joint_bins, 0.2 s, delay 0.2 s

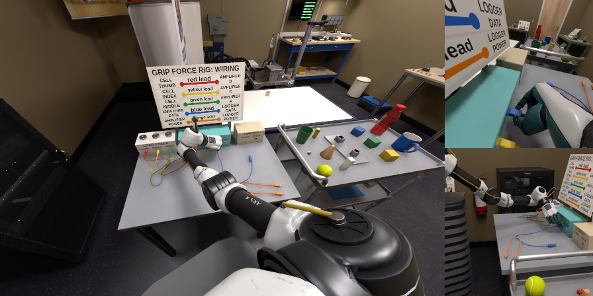R joints 46 -5 37 -52 -84 133, 622 -321 49, 41 -24 -88, -41 -91 6, 1, tips 12 37 123, 15 61 126, 6 45 63, -11 43 56, -22 42 51. Torso joints 396. Base. Camera 65 -43 650, 61 -35 -71, -50 -87 0

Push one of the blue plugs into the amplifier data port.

125 127 134 128 125 127 0 128 128 128 128 128 128 128 128 128 128 128 128 128 128 128 128 128 128 128
